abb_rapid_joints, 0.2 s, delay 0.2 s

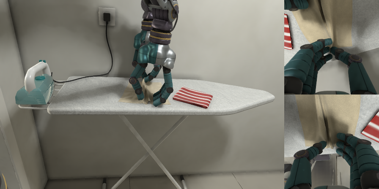R joints -58 93 -20 47 15 60 56, 521 513 910, -8 1 -100, 98 -16 -8, 39, tips 0 -35 232, 37 32 234, 0 32 234, -37 32 234. L joints 60 44 21 87 -41 43 -41, 534 721 929, 2 -1 -100, -92 38 -2, 0, tips 0 9 229, 37 -8 233, 0 -18 236, -37 -8 233. Torso joints 243. Camera 392 -201 1262, 12 89 -43, 99 -10 7
T_ROB_R: MoveAbsJ [-58.3,92.8,-19.8,47.0,14.9,60.0,56.5], vmax, fine, tool0;
T_ROB_R: g_MoveTo 39.0;
T_ROB_R: Set_thumb [0.0,-35.5,232.0];
T_ROB_R: Set_index [36.8,31.6,233.9];
T_ROB_R: Set_middle [0.0,31.8,233.9];
T_ROB_R: Set_ring [-36.8,32.2,234.2];
T_ROB_L: MoveAbsJ [60.3,43.5,20.6,87.2,-41.2,42.6,-40.8], vmax, fine, tool0;
T_ROB_L: g_MoveTo 0.0;
T_ROB_L: Set_thumb [0.0,9.3,229.3];
T_ROB_L: Set_index [36.8,-7.7,233.1];
T_ROB_L: Set_middle [0.0,-17.7,236.3];
T_ROB_L: Set_ring [-36.8,-7.7,232.6];
Set_torso [242.5];

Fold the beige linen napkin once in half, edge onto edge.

T_ROB_R: MoveAbsJ [-56.1,94.9,-20.1,41.8,14.3,62.7,56.0], vmax, fine, tool0;
T_ROB_R: g_MoveTo 40.9;
T_ROB_R: Set_thumb [0.0,-35.4,232.1];
T_ROB_R: Set_index [36.9,32.8,234.3];
T_ROB_R: Set_middle [0.0,34.0,235.0];
T_ROB_R: Set_ring [-36.9,32.6,234.1];
T_ROB_L: MoveAbsJ [60.3,43.6,20.6,87.2,-41.2,42.6,-40.9], vmax, fine, tool0;
T_ROB_L: g_MoveTo 0.1;
T_ROB_L: Set_thumb [0.0,5.7,227.8];
T_ROB_L: Set_index [36.9,-7.2,232.7];
T_ROB_L: Set_middle [0.0,-7.9,232.3];
T_ROB_L: Set_ring [-36.9,-7.6,232.7];
